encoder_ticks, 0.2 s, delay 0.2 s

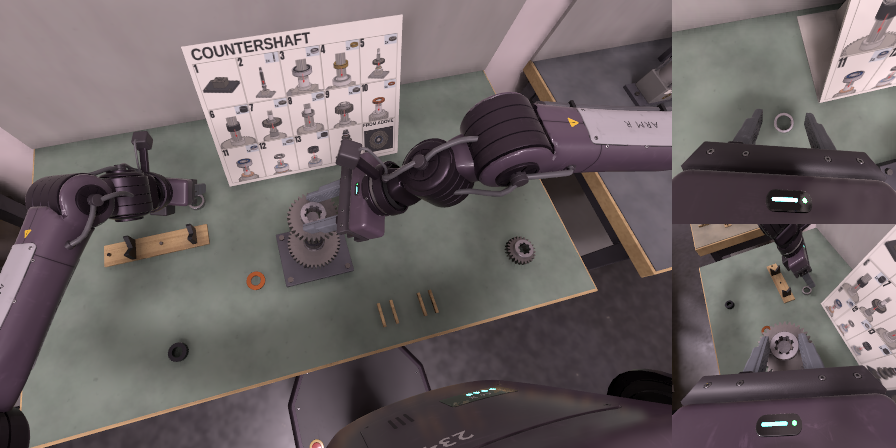R joints 84 42 -84 125 -49 -11 -84, 419 62 1090, 23 67 -71, 94 -33 0, 41. L joints 46 56 -53 87 -55 -22 -98, 608 300 923, 48 -16 -87, -31 -95 0, 60. Torso joints 800. Base. Camera 222 103 1577, 33 -13 -94, -26 -96 5
2998,2525,1087,3468,1491,1925,1094,41,2571,2688,1450,3037,1427,1803,929,60,800,0,0,2048

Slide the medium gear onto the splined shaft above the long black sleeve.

2974,2523,1070,3460,1515,1905,1064,31,2571,2689,1450,3038,1427,1803,929,60,800,0,0,2048
